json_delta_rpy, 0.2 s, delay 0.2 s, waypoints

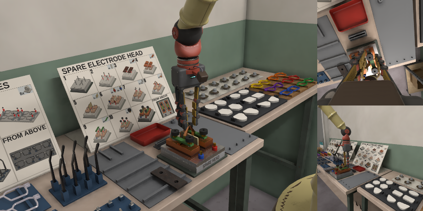R 626 78 924, 0 0 -100, 17 -99 0, 31. Base. Camera -192 401 1342, 89 -25 -38, -29 -96 -5

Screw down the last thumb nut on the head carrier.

{"arm": {"position": {"x": -0.8, "y": 0.2, "z": 0.8}, "rotation": {"roll": -0.1, "pitch": 0.0, "yaw": 1.6}, "grip": 0.11}, "base": {"forward": 0.7, "left": -0.6, "turn_left": 0.0}}
